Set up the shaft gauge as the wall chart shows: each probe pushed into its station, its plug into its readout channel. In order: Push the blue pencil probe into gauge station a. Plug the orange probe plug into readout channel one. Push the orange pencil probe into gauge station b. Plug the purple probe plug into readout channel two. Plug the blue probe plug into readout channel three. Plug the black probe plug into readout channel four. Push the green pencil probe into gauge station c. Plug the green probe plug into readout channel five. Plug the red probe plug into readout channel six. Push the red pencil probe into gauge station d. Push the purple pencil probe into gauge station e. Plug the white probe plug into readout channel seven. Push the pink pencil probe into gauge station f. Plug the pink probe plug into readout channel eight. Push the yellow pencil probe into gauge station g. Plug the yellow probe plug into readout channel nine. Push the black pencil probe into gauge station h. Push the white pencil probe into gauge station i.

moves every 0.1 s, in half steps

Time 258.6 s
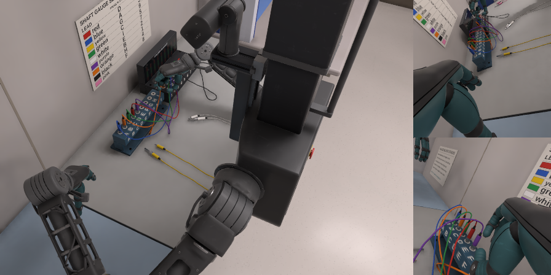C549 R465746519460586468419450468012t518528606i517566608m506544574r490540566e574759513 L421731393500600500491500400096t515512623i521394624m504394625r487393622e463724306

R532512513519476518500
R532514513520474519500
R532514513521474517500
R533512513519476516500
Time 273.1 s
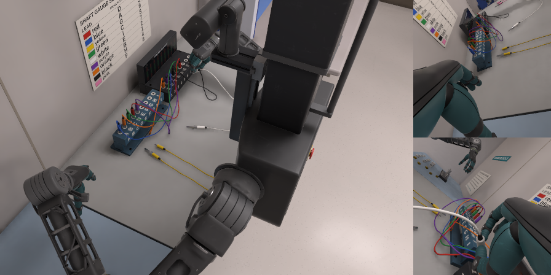C549 R493749555451583474445447436002t518533607i520556609m507545562r490543555e590743528 L421731393500600500491500400096t515512623i521394624m504394625r487393622e463724306

R503494546480526481500
R503494546481526482500
R503492546482526480500
R503494546482524480500
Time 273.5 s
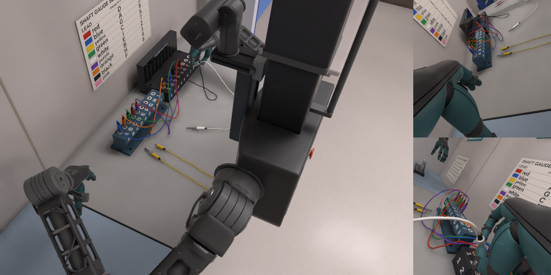C549 R494748565458586469426448456002t518533607i520556609m507545562r490543555e590739531 L421731393500600500491500400096t515512623i521394624m504394625r487393622e463724306

R502494548481524482500
R502494548481526482500e501474520
R503494546480526481500
R503494546480526481500
